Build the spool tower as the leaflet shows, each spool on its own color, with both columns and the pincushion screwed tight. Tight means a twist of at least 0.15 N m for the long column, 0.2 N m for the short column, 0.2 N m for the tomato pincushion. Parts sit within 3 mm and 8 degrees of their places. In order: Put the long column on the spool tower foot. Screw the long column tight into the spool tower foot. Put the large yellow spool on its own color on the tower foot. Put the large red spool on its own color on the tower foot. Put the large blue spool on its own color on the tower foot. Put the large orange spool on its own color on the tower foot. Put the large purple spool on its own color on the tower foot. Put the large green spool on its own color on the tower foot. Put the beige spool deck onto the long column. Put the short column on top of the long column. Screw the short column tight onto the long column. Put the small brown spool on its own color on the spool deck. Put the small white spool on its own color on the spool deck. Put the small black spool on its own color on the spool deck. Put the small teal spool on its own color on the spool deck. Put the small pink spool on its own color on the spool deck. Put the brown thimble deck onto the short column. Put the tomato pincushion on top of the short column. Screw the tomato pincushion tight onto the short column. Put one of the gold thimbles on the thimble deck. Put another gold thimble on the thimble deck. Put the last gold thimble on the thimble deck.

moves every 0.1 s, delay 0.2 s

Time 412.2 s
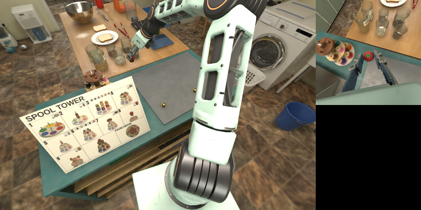C554 R460623423447581524540499591037e538531337 E482554

R460486473500481500500
R460486473499482500500
R459486473499484500500
R458486473500486501500
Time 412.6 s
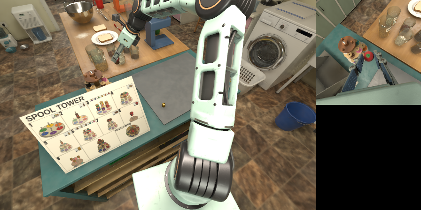C554 R442617411442581508513499599037e534532338 E482554

R457487472500489501500
R459490473500492500500
R465495478500495500500
R475501484500497501500
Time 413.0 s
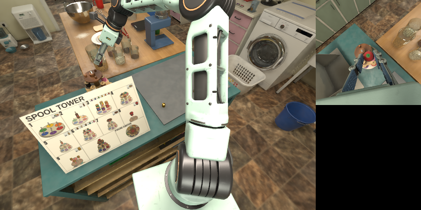C554 R424611398441581496494500600037e525533340 E482554

R489506492
R497508497
R500506500
hold
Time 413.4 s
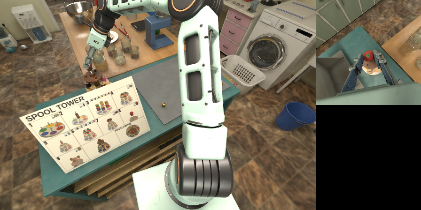C554 R415613392441581494490500599037e520533340 E482554

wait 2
R500501499
R500503498
R501505498
R501506499
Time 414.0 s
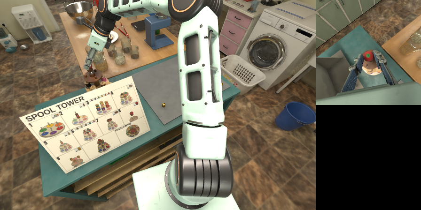C554 R415613392441580494490500599037e520533340 E482554

R500506500
R499506500
R499504500
hold
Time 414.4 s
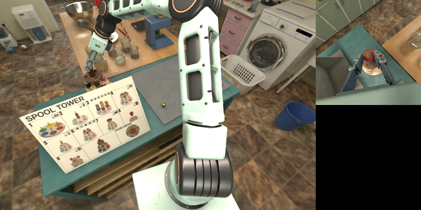C554 R415616391441580494490500599037e520534341 E482554

hold
R499502499500506500500
R499502499500512500500
R499502499500514499500
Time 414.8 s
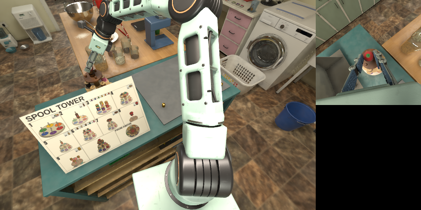C554 R415617392441580495491500600037e520534341 E482554

R499501499500514499500
R499501498500513500500
R499501499500514500500
R499501499500514500500
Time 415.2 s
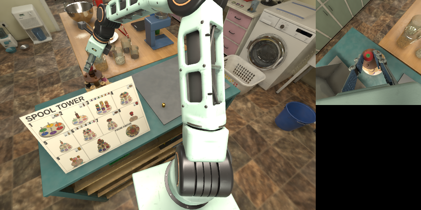C554 R415617391441581508512499599037e519528335 E482554

R498501499500513499515
R499501500499507499509
R499501500
hold
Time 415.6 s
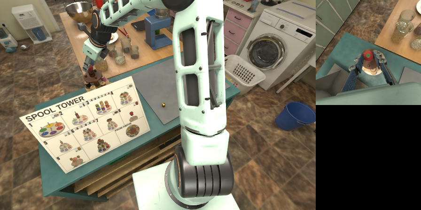C554 R415617391444581519531499595040e515521328 E482554

R500500500500500499500
R498500500498500494500
R497500501496500488500
R497501501495500485500
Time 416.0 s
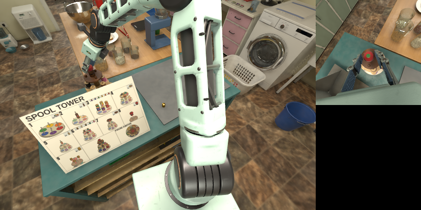C554 R415617391446582518531500595046e514521327 E482554

R498501501495500484500
R499501501495500484500
R498500501495500484500
R498501501495500485500
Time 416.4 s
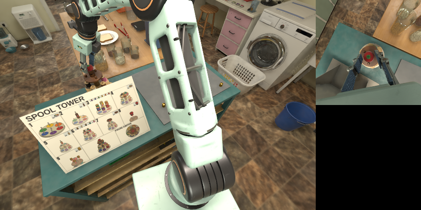C554 R414617391465593511531500595046e502524327 E482554

R498502501495500485500
R499502501495500484500
R499502500495501485500
R499502499497501491500
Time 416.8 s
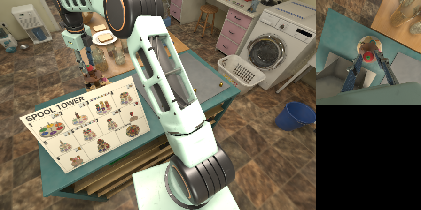C554 R413617391488599504531500595046e488534330 E482554

R500501500499500497500
hold
hold
hold
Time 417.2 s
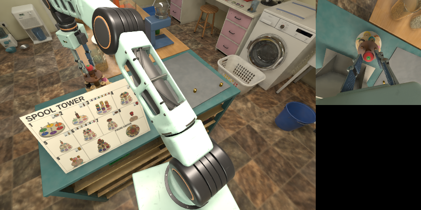C554 R413618392499600500531500595046e478544332 E482554

hold
R500500500500484500500
R500500500500467500500
R500500500500459500500
